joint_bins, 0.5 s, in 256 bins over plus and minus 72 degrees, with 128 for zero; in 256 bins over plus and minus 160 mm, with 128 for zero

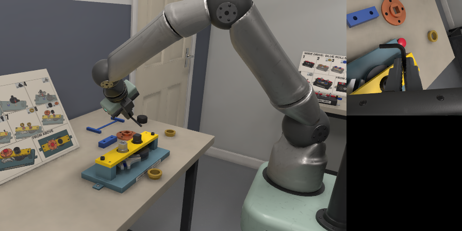R joints -43 38 -33 97 -28 57 51, 574 23 1018, 11 -68 -73, -37 -71 60, 6. Torso joints 544. Camera 52 833 1360, 38 -86 -33, -90 -43 8

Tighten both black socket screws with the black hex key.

142 130 137 111 153 136 126 0 128
